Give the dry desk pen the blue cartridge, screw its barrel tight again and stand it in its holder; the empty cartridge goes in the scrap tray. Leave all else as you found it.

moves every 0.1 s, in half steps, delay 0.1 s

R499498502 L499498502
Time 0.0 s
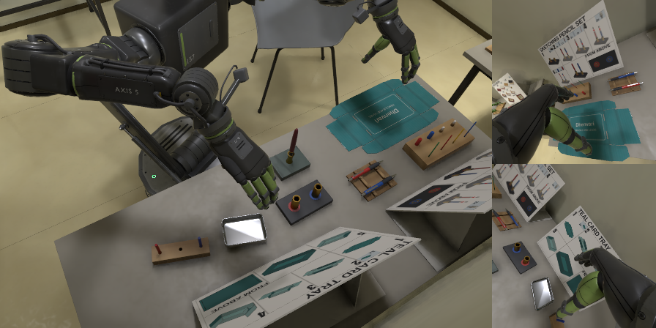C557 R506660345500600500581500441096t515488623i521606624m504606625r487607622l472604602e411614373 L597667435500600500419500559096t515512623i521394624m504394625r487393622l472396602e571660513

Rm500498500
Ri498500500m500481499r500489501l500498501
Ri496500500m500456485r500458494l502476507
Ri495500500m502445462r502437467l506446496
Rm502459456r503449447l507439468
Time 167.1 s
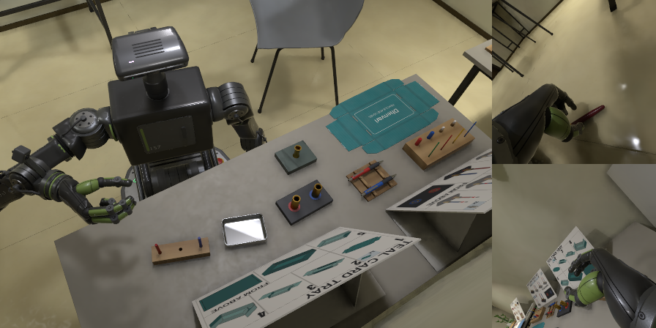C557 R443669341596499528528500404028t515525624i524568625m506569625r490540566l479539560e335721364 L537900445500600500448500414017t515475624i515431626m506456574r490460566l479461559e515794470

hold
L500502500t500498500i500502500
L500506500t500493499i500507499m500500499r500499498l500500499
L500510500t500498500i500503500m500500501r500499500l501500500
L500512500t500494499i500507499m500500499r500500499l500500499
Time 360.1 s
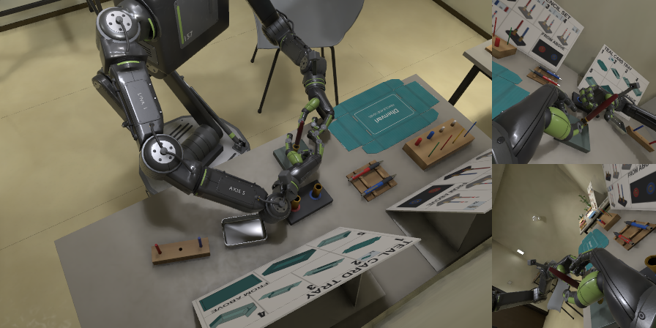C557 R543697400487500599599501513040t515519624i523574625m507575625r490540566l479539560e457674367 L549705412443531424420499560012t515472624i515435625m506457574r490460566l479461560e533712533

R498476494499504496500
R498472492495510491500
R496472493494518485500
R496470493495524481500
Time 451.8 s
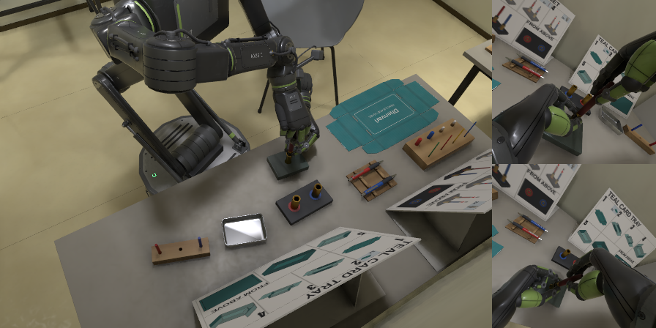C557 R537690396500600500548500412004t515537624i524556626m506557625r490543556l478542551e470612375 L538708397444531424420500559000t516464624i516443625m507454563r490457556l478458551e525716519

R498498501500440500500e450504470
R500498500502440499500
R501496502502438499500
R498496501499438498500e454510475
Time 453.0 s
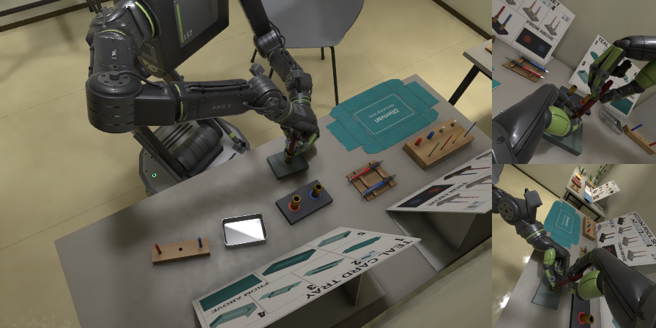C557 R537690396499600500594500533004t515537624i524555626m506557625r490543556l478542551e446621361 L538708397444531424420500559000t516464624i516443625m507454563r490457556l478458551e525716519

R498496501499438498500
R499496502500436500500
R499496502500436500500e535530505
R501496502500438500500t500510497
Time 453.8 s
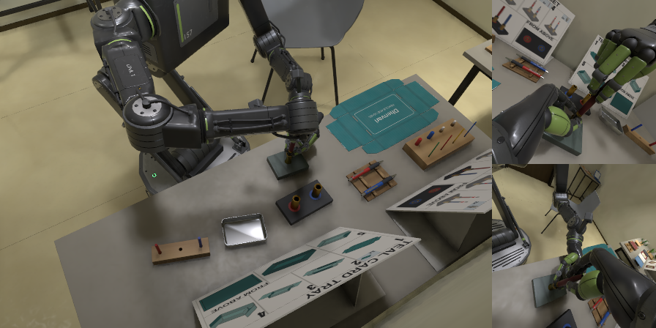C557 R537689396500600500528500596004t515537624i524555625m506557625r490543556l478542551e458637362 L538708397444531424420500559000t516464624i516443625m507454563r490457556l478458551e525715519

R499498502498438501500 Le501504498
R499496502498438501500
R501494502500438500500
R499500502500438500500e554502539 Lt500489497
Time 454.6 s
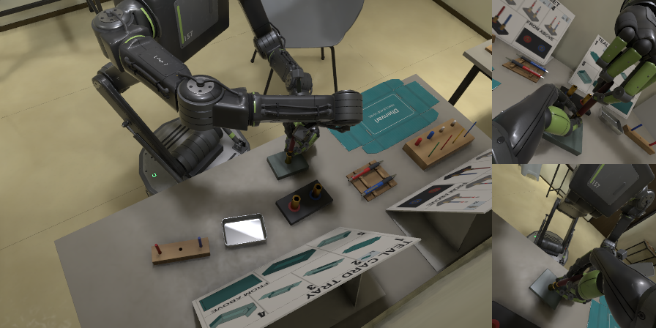C557 R537689396500600501438499579004t515537624i524555625m506557625r490543556l478542551e481638377 L538708397444531424420500559000t516464624i516443625m507454563r490457556l478458551e525717519

R498498501498466499500
R498500499498482501500
hold
R498496501
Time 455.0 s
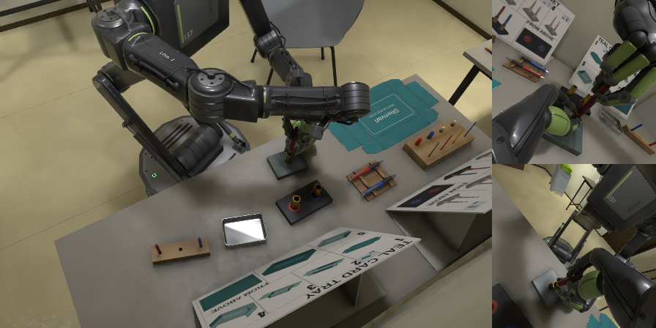C557 R537689396500600501423499564004t515537624i524555625m506557625r490543556l478542551e486638381 L538708397444531424420500559000t516464624i516443625m507454563r490457556l478458551e525716519

hold
Rt500507498i500496499m500496499 Lt500492498i501506498
Rt500502500i500499500m500499500 Lt500498499i500502499
Rt500499500i500501500m500501500 Lt500501500i500499500
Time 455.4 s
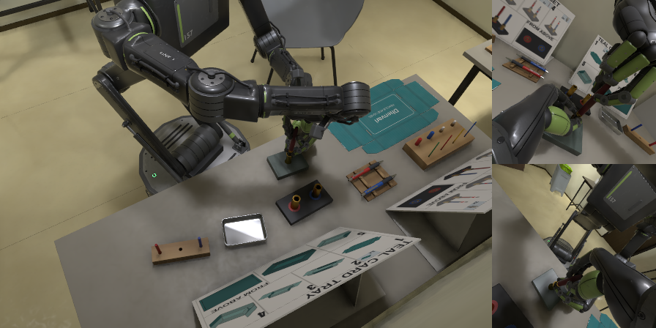C557 R537689396499600500423499564005t515536624i524555626m506557625r490543556l478542551e486638382 L538708397444531424420500559000t516464624i516443625m507454563r490457556l478458551e525716519

Rt500497500i500504500m500504500 Lt500503500i500497500
R498498501t500495500i499507500m500506500r500500501 Lt500503500
Rt500489500i500513500m500511500r500499502l500499501
Rt500492500i500509500m500507500r500498506l500498505 Lm500500502r500501502l500501501
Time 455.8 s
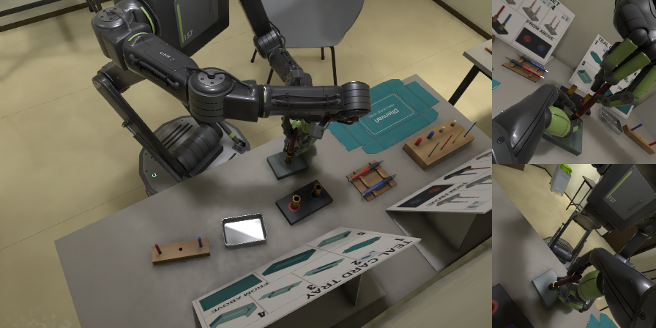C557 R537689396500600500423499564014t515532625i524561626m506562625r490543556l478542551e486638381 L538709397444531424420500560005t516467624i516440625m507454563r490457556l478458551e525716519

Rr500499504l500499504 Li499498500m500502504r500502504l501502503
Rr500499506l501499506 Lt499501500m500502507r500504505l501502506
Rr500499505 Lm500500505r500502506l500500504
R498498501499504498500l501499504 Lm500500504r500500504l500500502
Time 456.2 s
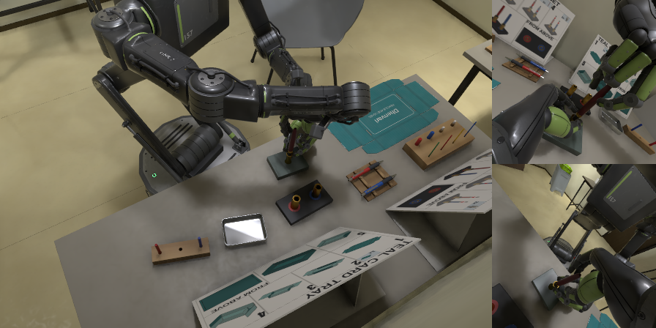C557 R537689396500600500423499564027t515525624i524568626m506568625r490541562l479540557e486638381 L538708397444531424420500559006t515468624i515438625m507457568r490460560l479460555e525716519

R498498501499520498500l500500502e489494491 Lm500499503r500499503l500500502
R496498501500538500500r500500501l500500501 Lr500500502e499500498
R496498501500558500500 Lm500500502r500500502
R498496501500574500500 Lr500500502l500500502
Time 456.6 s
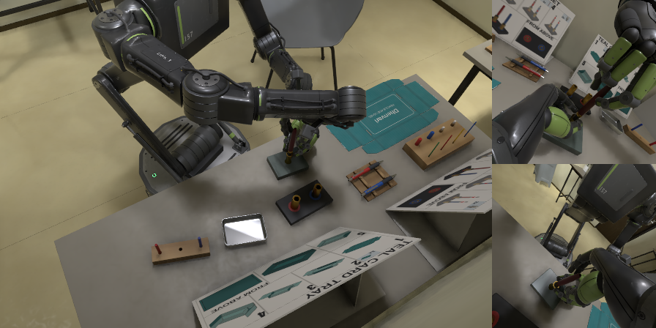C557 R537689396500600500438500579028t514525624i524568626m506568625r490540566l479539559e484637379 L538708397444531424420500559007t515468624i515438625m507456572r490460564l478460558e525717519

R496502501502582499500 Lm499500502
R496498501501584498500 Lm499500502
R497498503500582500500 Ll501501500
R499496502500582500500e429488461
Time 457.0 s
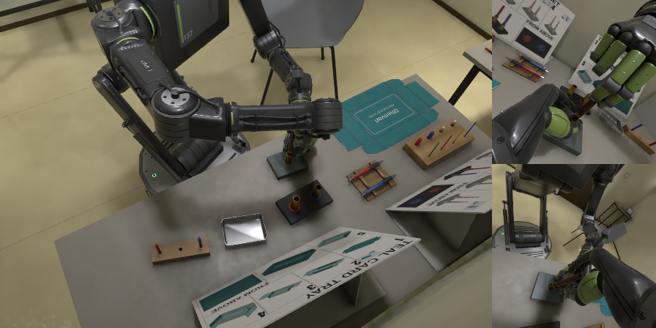C557 R537689396500600499496501600028t514525624i524568626m506568625r490540566l479539559e470637368 L538708397444531424420500559006t515468624i515438625m506456574r490459566l478460559e525716519

R498496501501582498500 Le502500499
R498498501501582498500e431476473
R498500501500582500500
R498496501499580498500
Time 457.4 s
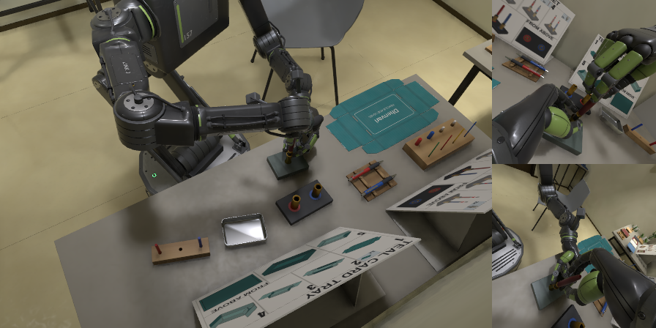C557 R537689396500600500555500583028t514525624i524568626m506568625r490540566l479539559e455634361 L538708397444531424420500559006t515468624i515438625m506456574r490460566l479461559e525716519

R499500502500576500500e463448500
R499496502500572500500e481424515
R499496504500566500500
R499496504501558498500
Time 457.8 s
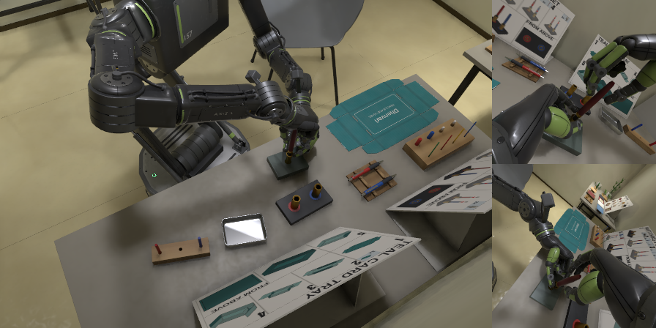C557 R537689396500600500592501540028t514525624i524568626m506568625r490540566l479539559e447621361 L538709397444531424420500559006t515468624i515438625m506456574r490460566l479461559e525716519

R501498502500556500500e511448524
R501500502501558502500e513480511
R501498502500564500500e515508500
R500496500499570498500
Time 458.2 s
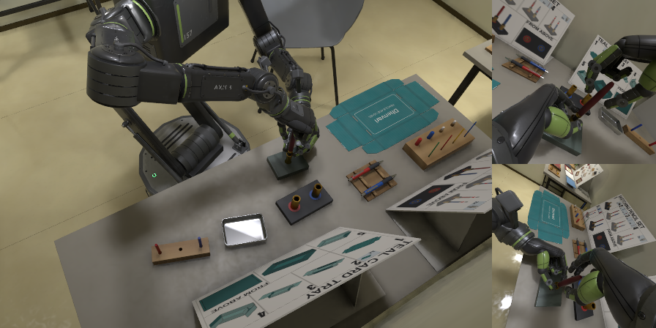C557 R537690396499600500600501498028t514525624i524568626m506568625r490540566l479539559e449611365 L538708397444531424420500559006t515468624i515438625m506456574r490460566l479461559e525716519

R501498502500576500500
R501498504500580500500
R501498504498582501500e562484537
R499498502498584501500
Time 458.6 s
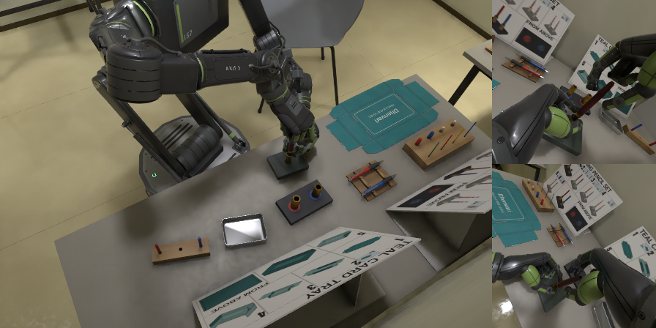C557 R537689396500600501582500443028t514525624i524568626m506568625r490540566l479539559e456611368 L538708397444531424420500559006t515468624i515438625m506456574r490460566l479461559e525716519

R499498502500584500500
R499498502500584500500e566496546
R499500502501584502500
R499498502501582502500e557496551
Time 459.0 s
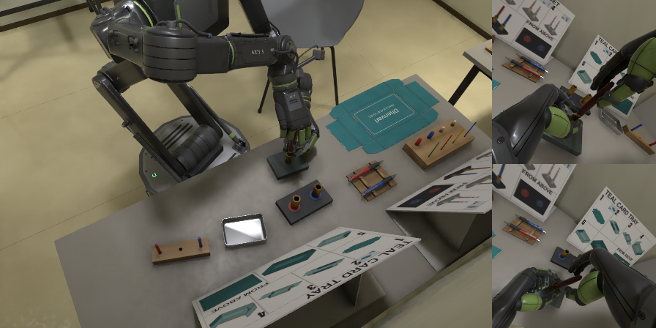C557 R537689396501600500533500405028t514525624i524568626m506568625r490540566l479539559e470609377 L538708397444531424420500559006t515468624i515438625m506456574r490460566l479461559e525716519

R499498502501582502500
R499498502498582501500
R499500502500582500500e542522534
R498498501500576500500
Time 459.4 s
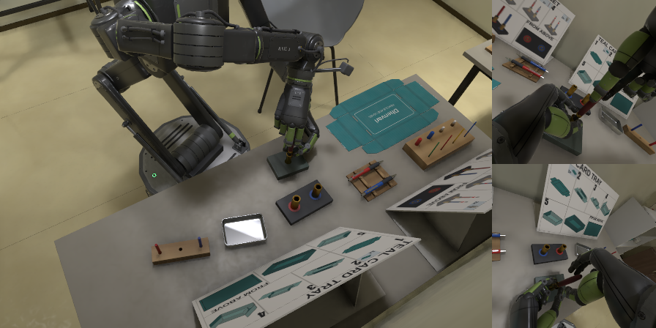C557 R537690396500600500470500405028t514525624i524568626m506568625r490540566l479539559e482611387 L538708397444531424420500559006t515468624i515438625m506456574r490460566l479461559e525716519

R498498501500560500500
R496498501500542500500
R496498501500520500500
R498498501
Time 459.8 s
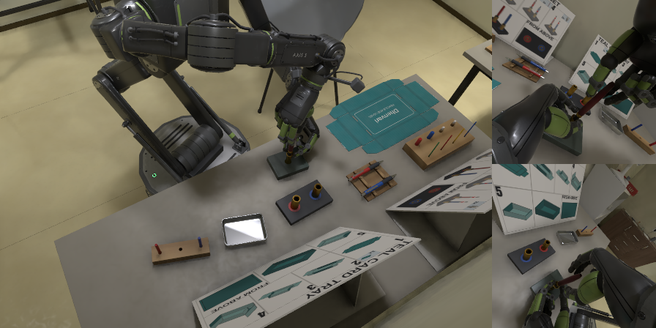C557 R537689396500600500435500424028t514525624i524568626m506568625r490540566l479539559e487615391 L538708397444531424420500559006t515468624i515438625m506456574r490460566l479461559e525716519

R498498501500500500500
hold
Rt501505500i500494500m500495500 Lt500495500i500503500
hold
Rt500505500i500493500m500495500 Lt500495500i500503500
Rt500504500i500493500m500495500 Lt500495500i500504500
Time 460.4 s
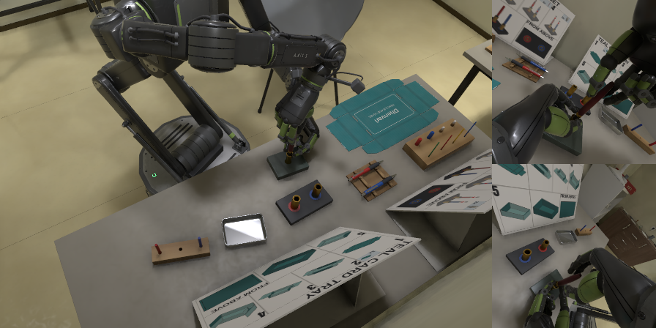C557 R537689396500600500434500425020t515529624i524564626m506564625r490540566l479539559e488615391 L538708397444531424420500559002t515465624i516440625m506456574r490460566l479461559e525716519

Rt500504500i500493500m500495500 Lt500501500
Rt500504500i500493499m500495500 Lt500496499i500502499m500500499
Rt500505500i499499499m500495500 Lt501491497i501506498m500500497r500500498l500499499
Rt500500499m500495500 Lt501486495i502510496r500500497l500500497
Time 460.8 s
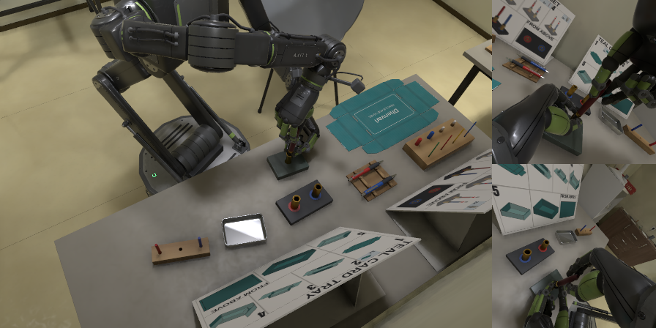C557 R537689396500600500434500425010t515533625i524557626m506559625r490540566l479539559e488615391 L538708397444531424420500559001t515465625i516442626m506456574r490460566l479461559e525716519

Rm500495500 Lm500500497
Rt500502500 Li502511496m500500497r500500497l501500497
Rt501507499i500496499m500499499 Lt501488496m500500497r500500497
Rt501512497i499494498m500498497r500500498l500500498 Lm500500497l501499498
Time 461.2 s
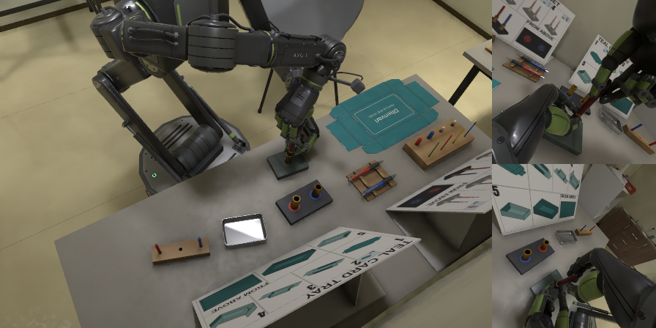C557 R537689396500600500434500425008t515533624i523558626m506553626r490540566l479539559e488615391 L538708397444531424420500559000t515463624i516442625m506456571r490460563l479461556e525716519

Rt501513496i499492497m500497497r500500497 Lm500500497r500500497l500500498
Rl501500497
Rt502510497i498491497r500500497 Lm500500497r500499497l500500498
Rt503509497r500500497l501501498
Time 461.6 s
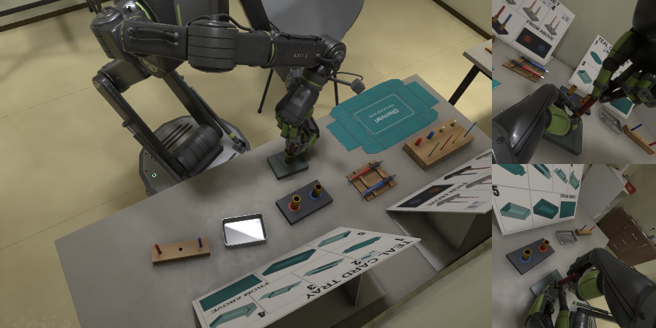C557 R537689396500600500434500425002t513538624i524558626m506550623r490540563l479539557e488615391 L538708397444531424420500559000t515463624i516442625m506455567r490460559l479461554e525716519

Ri498490497l500500498 Lm500500497r500499498
Rt504509497r500500497l500500498 Lm500500497l500499499
hold
Rr500501497l500501498 Lr499499499l500499499
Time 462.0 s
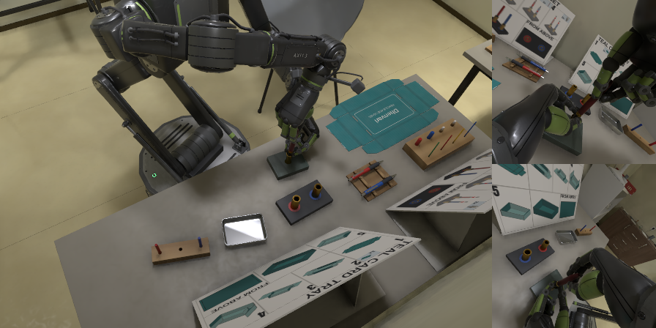C557 R537689396500600500434500425001t514538624i524558626m506550623r490540560l479539555e488615391 L538708397444531424420500559000t515463624i516442625m506455564r490459557l479460552e525716519

hold
hold
Rr499501499l500501498
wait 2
Rt502505499i499495498
Rt500501500i500499500r501500500l500499501
Rt500498500i500502500m500502500
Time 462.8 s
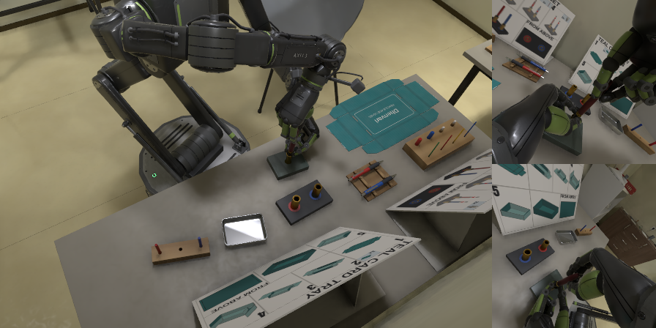C557 R537689396500600500434500425002t514537624i525558626m506550623r490541557l478541551e488615391 L538708397444531424420500559000t515463624i516442625m506455563r490458557l478459551e525716519

Rt500496500i500504500m500505500
Rt501492500i500508499m500512501r500499502l501500502
Rt501492500i499507499m500512502l500500502
Rt501496500i499503499m500509502r499499505l500499505
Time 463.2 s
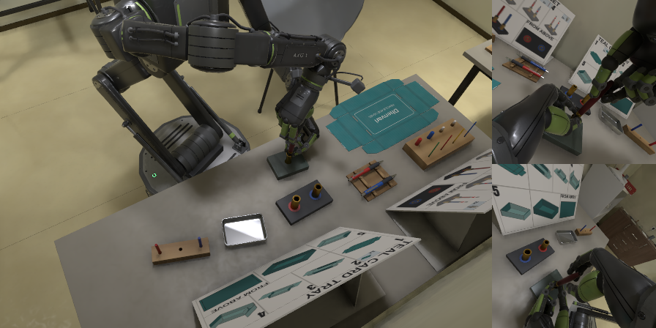C557 R537689396500600500434500425015t514531624i525564625m506558623r491541558l479540553e488615391 L538708397444531424420500559000t515463624i516442625m506455563r490458557l478459551e525716519

Ri499500500l500499503
R499498498m500502501
R501498496r500500502l500500502
R501500496r500500502
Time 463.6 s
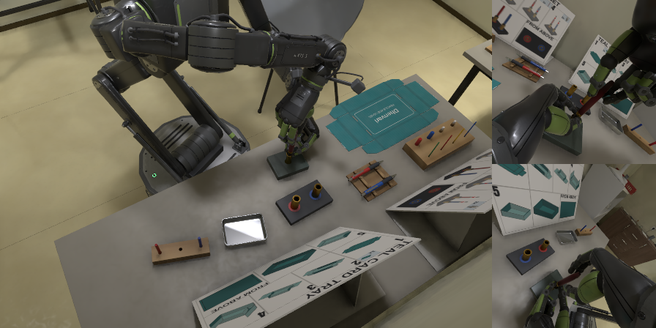C557 R537689396500600500434500425021t515529624i524566625m506564625r490540562l478539556e488615391 L538708397444531424420500559000t515463624i516442625m506455563r490458557l478459551e525716519

Rm500501500r500500502
Rr500500502l501500502
Rr500500502
hold
Rt500504500i500496500m500496500
hold
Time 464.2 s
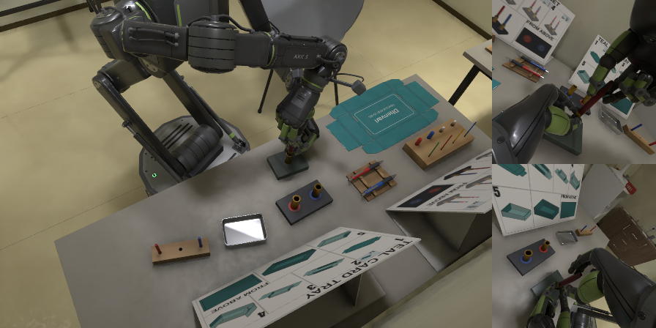C557 R537690396500600500434500425022t515529624i524566625m506565625r490540566l479539559e488616391 L538708397444531424420500559000t515463624i516442625m506455563r490458557l478459551e525716519

Ri500495500m500496500
Rt500503500i500495500m500496500
Rt500503500i500495500m500496500 Lt502488496r500499499l500499500
Ri500495500m500496500
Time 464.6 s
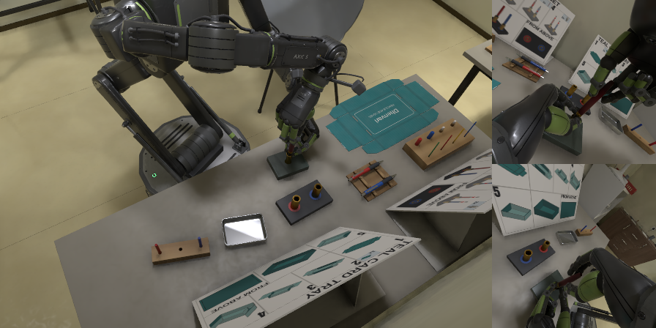C557 R537690396500600500434500425012t515533624i524560625m506561625r490540566l479539560e488616391 L538708397444531424420500559000t515463624i516442625m506455563r490458557l478459551e525716519

Rt500503500i500495500m500495500
Rt500499500i500499500m500495500
Ri500499500m500499500
Rt501505499i499497499m500499499
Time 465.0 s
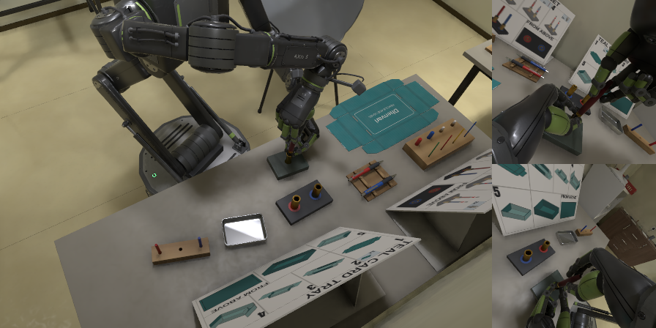C557 R537690396500600500434500425007t515534624i524556626m506556626r490540566l479539560e488616391 L538708397444531424420500559000t516463624i516442625m506455563r490457556l478458551e525716519

Rt501511497i499495498m500498498r500500497l500500497
Rt501510497
Ri499495498m500497498r500500497l501500497
Rr500500497l501501498
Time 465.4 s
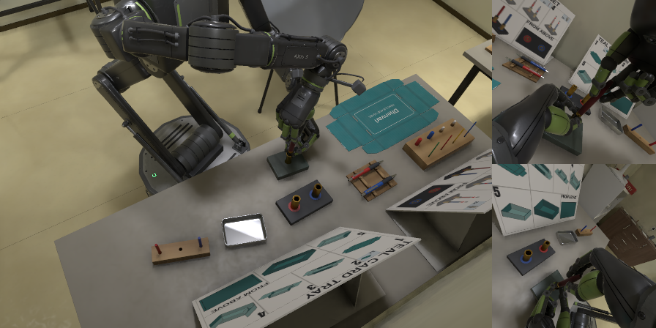C557 R537690396500600500434500425005t515535624i524555625m506556625r490540564l479539557e488616391 L538708397444531424420500559000t516463624i516443625m506455563r490457556l478458551e525716519

Rm500496498l501501498
Rr500500497l500500498
Rr500500497l500500498
R498496501500492500500t501509498l500500498
R499498502500480500500r500501498l500501498
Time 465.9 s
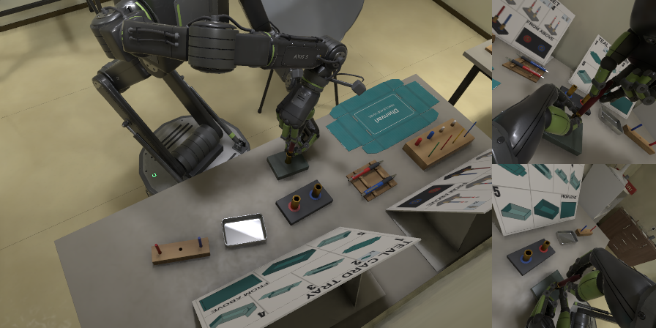C557 R537690396500600500435500424005t515535624i524556625m507556625r490540559l479540554e488616391 L538708397444531424420500559000t516463624i516443625m506455563r490457556l478458551e525716519

R498498501500466500500i499494498r500501498l500501498
R498496501500450500500e481478491
R498496501500440500500t500510497m499495498r500501499l500501499
R498496501500438500500i498494498
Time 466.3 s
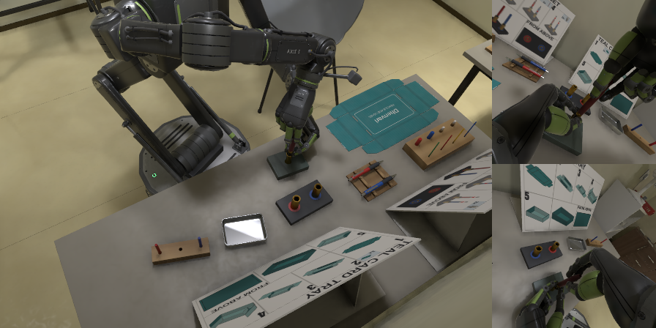C557 R537690396500600500461500408005t515536624i525555625m507556625r490541557l479541552e485613389 L538708397444531424420500559000t516463624i516443625m506455563r490457556l478458551e525716519

R498496501502438499500t501511496r500501499e469500463
R498498501500440500500r499501499
R498498501499440498500r499501499
R498498501499438498500i498493498r500501499
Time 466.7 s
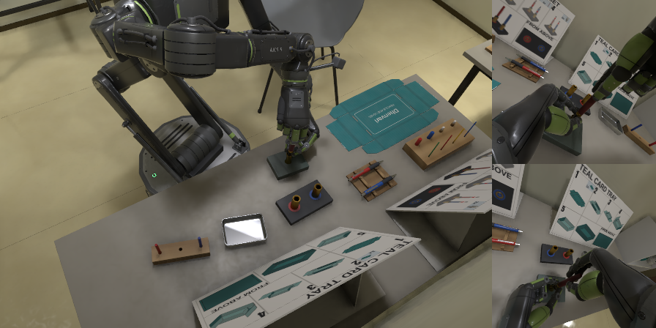C557 R537689396500600500508500400004t515536624i524556626m506556625r490542556l478542551e478611383 L538708397444531424420500559000t516463624i516443625m506455563r490457556l478458551e525716519

R498498501500440500500
R498498501500440500500
R498498501502438499500
R498498501502438499500e450502468
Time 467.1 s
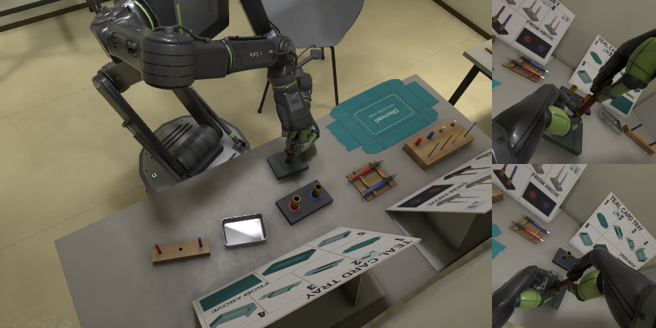C557 R537689396500600500552500415004t515536624i523556626m506556625r490543556l478542551e469611375 L538708397444531424420500559000t516463624i516443625m506455563r490457556l478458551e525716519

R498498501500440500500
R496498501500440500500
R498498501500440500500
R498496501499438498500e454510477
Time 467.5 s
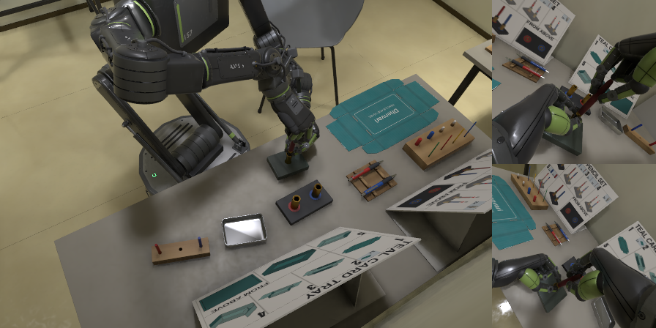C557 R537689396499600500585500447004t515536624i523556626m506556625r490543556l478542551e459612369 L538708397444531424420500559000t516463624i516443625m506455563r490457556l478458551e525716519

R497496503502438499500
R497496503502440499500
R498496501500438500500t500510497
R500496500500438500500
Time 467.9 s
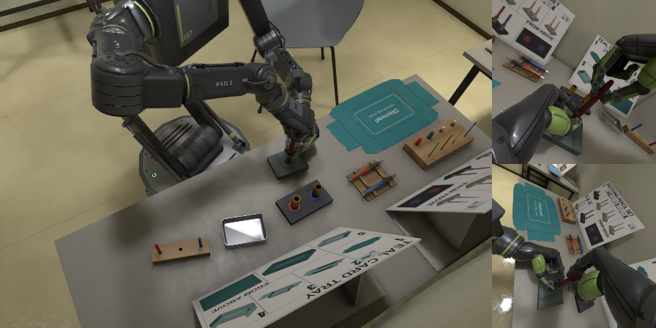C557 R537689396500600500600500492004t515536624i523556626m506556625r490543556l478542551e450615364 L538708397444531424420500559000t516463624i516443625m506455563r490457556l478458551e525716519

R500496500499438498500
R498496501499438498500
R498496501500438500500
R498496501500436500500
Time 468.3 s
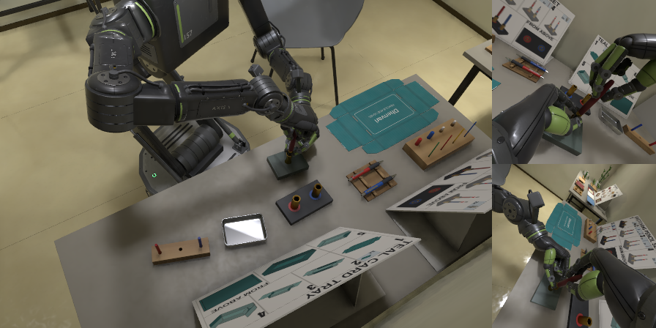C557 R537689396500600500593500537004t515536624i523555626m506555625r490543556l478542551e446621361 L538708397444531424420500559000t516463624i516443625m506455563r490457556l478458551e525716519

R499498502500436500500e519544495
R499498502500438500500
R499498502500438500500
R499498502500438500500
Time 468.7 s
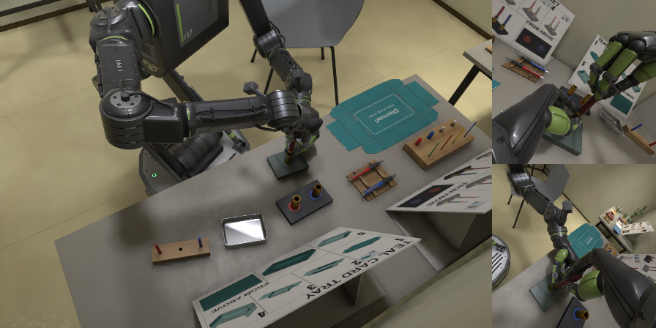C557 R537689396500600500565500576004t514536624i523555626m506555625r490543556l478542551e450631359 L538708397444531424420500559000t516463624i516443625m506455563r490457556l478458551e525715519

R499498502499438498500e546518517
R499498502499438498500 Le499504498
R497496503498438501500
R501496502498438501500
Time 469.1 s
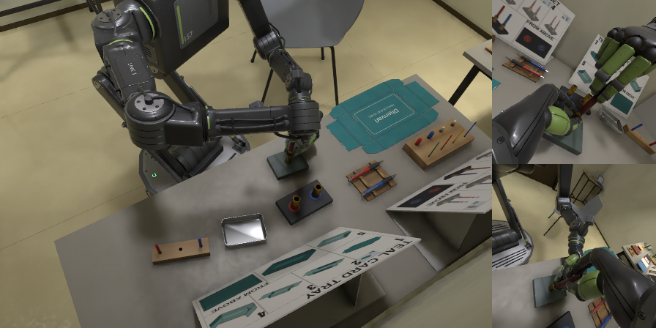C557 R537688396500600500523499597004t514536624i523555626m506555625r490543556l478542551e459636362 L538708397444531424420500559000t516463624i516443625m506455563r490457556l478458551e525717519

R499504502498438501500
R499500502500438500500
R499498502500438500500e556502537
R498498501498438501500e552490540
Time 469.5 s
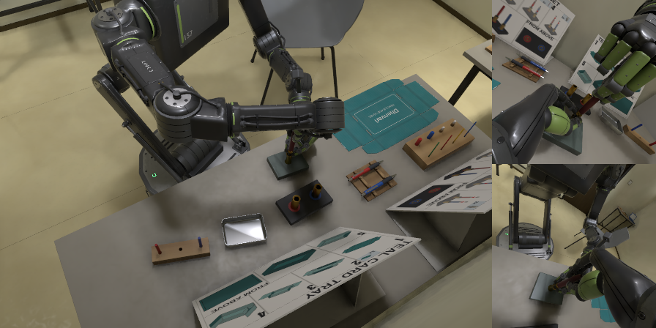C557 R537689396500600501476499597004t514536624i523555626m506555625r490543556l478542551e471638369 L538708397444531424420500559000t516463624i516443625m506455563r490457556l478458551e525716519

R498498501498440501500
R500498500498440501500
R500498500498446501500
R499498502500458500500
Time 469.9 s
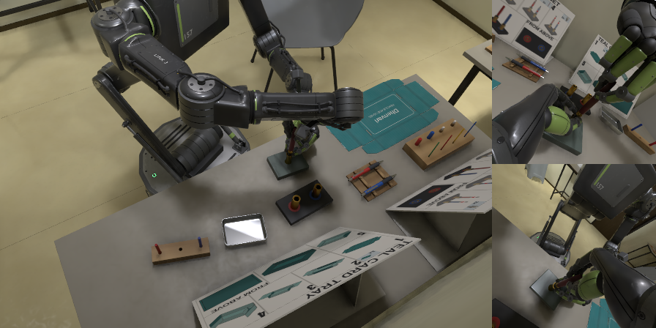C557 R537689396500600500435500576004t514536624i523555626m506555625r490543556l478542551e482637377 L538709397444531424420500559000t516463624i516443625m506455563r490457556l478458551e525715519

R497498503500474500500
hold
hold
hold
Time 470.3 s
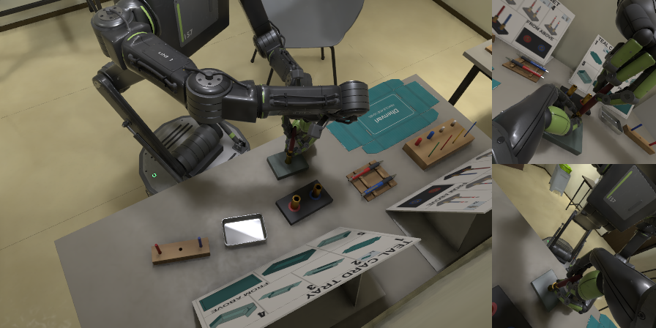C557 R537689396500600501424499565004t514536624i523555626m506555625r490543556l478542551e485638380 L538708397444531424420500559000t516463624i516443625m506455563r490457556l478458551e525716519

R500496500
R501492502e503490505
R501488502
R499486502
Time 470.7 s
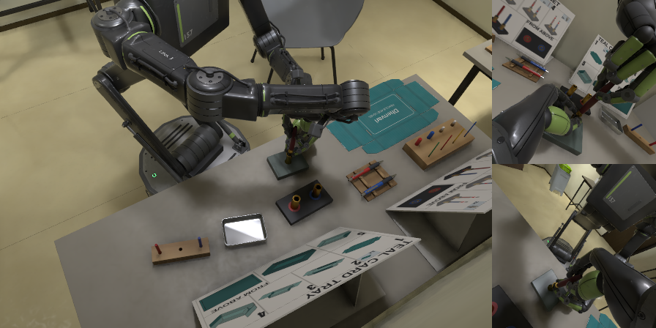C557 R537688396500600500424500565004t514536624i523555626m506555625r490543556l478542551e486637381 L538708397444531424420500559000t516463624i516443625m506455563r490457556l478458551e525716519

R498488501
R498490501i499493497m500496499
R498488501
R498488501
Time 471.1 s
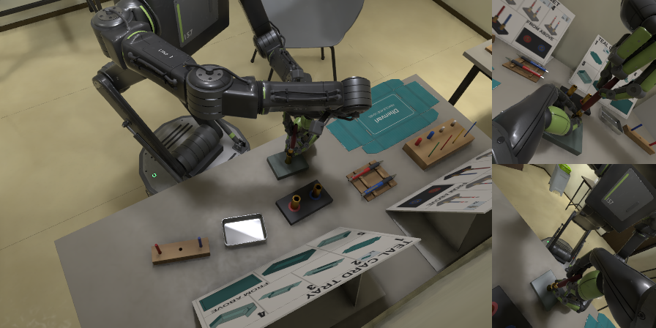C557 R537686396500600500424500565004t514536624i524554625m506556625r490543556l478542551e486635381 L538708397444531424420500559000t516463624i516443625m506455563r490457556l478458551e525716519

R498488501
R498488501
R500488500
R500488500500498500500
